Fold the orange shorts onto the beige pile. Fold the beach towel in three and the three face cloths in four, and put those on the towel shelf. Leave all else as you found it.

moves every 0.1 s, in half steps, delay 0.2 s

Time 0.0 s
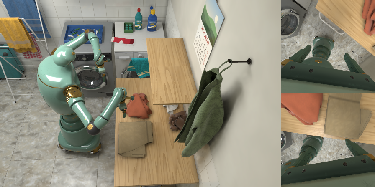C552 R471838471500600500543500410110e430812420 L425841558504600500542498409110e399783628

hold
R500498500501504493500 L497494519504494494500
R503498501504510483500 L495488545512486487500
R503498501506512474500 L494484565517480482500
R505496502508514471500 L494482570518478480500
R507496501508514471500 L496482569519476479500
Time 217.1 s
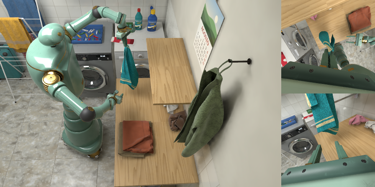C552 R465846520529547584595500468044e426771422 L476761566516598487447498416003e425727624

R519498505497486499497 L500500500500526500500
R517498504498486501500 L499500498500528500500
R517496504496486502500e522472538 L497498499502528499500
R518496506496486502500e519482535 L498498501502526499500
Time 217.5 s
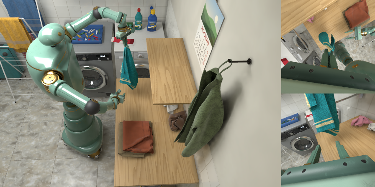C552 R469846521521548585597499476046e434763431 L477761567514598484433498426003e425729624

R518496506497486499500e516484534 L498498501500526500500
R517496504497486499500e515494531 L498500501500528500500
R519494503498486501506e511496526 L497498499500528500500
R517498504498486501500e511504526 L497500499500526500500
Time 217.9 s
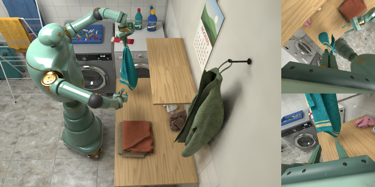C552 R472845522512550586599499487046e438759439 L476761567511598483420498441003e426731624

R518496506498486501503e511506526 L500498500500526500500
R518498506496486500500e507504523 L499498503500526500500
R519496505496486500500e508506525 L498498501500526500500
R519496505498486501500e510512530 L498498501500526500500
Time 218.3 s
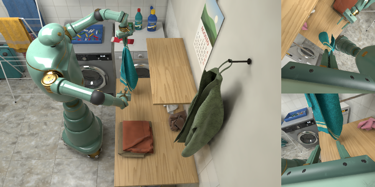C552 R476844523503551586600499497049e440759445 L477761568507598481409498458003e427733623

R515498505498488501500e510512529 L497500499500526500500
R510498503498492501500e504508516
R503500501500498500504e503506507 L497498499500506500500
Re500502500
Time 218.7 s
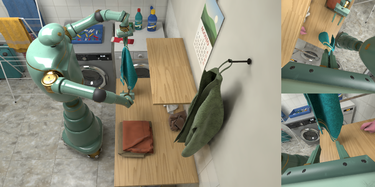C552 R480844524494553585600500508049e442760451 L477761568503598480403498476003e428735622

R498498501499500498497
hold
R500498500
hold
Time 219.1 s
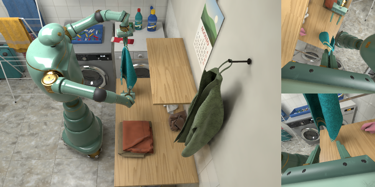C552 R481844524493553584600500509050e442761451 L477761568503598480402498478003e428735622

hold
hold
hold
hold
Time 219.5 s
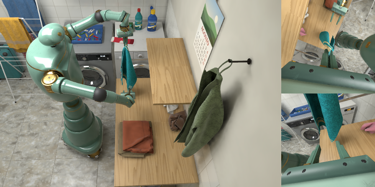C552 R481844524493553584600500509050e442761452 L477761568503598480402498478003e428735622

hold
hold
hold
hold
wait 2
